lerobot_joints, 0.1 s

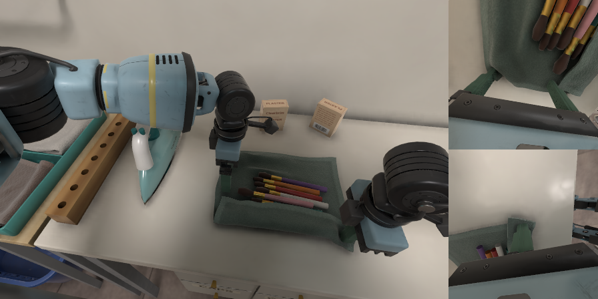R joints 138 47 -125 128 -93 66 -12, 394 -209 838, 0 1 -100, -100 0 0, 0. L joints 121 16 -103 85 95 -78 -22, 524 48 838, -5 0 -100, -100 0 5, 105. Torso joints 379. Base. Head 9 49. Camera 201 12 1278, 65 10 -75, 15 -99 0
{"right_j1.pos": 137.8, "right_j2.pos": 46.8, "right_j3.pos": -124.7, "right_j4.pos": 128.4, "right_j5.pos": -92.8, "right_j6.pos": 65.6, "right_j7.pos": -11.8, "right_grip.pos": 0, "left_j1.pos": 120.7, "left_j2.pos": 16.2, "left_j3.pos": -103.2, "left_j4.pos": 85.4, "left_j5.pos": 95.1, "left_j6.pos": -78.2, "left_j7.pos": -22.0, "left_grip.pos": 96, "t1.pos": 378.8, "forward.pos": 0.0, "left.pos": 0.0, "turn_left.pos": 0.0, "pan.pos": 8.7, "tilt.pos": 48.6}

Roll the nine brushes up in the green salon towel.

{"right_j1.pos": 137.5, "right_j2.pos": 46.8, "right_j3.pos": -124.9, "right_j4.pos": 128.2, "right_j5.pos": -93.0, "right_j6.pos": 65.4, "right_j7.pos": -11.8, "right_grip.pos": 0, "left_j1.pos": 120.4, "left_j2.pos": 15.5, "left_j3.pos": -103.1, "left_j4.pos": 83.3, "left_j5.pos": 95.7, "left_j6.pos": -79.0, "left_j7.pos": -22.9, "left_grip.pos": 96, "t1.pos": 378.6, "forward.pos": 0.0, "left.pos": 0.0, "turn_left.pos": 0.0, "pan.pos": 8.9, "tilt.pos": 48.6}
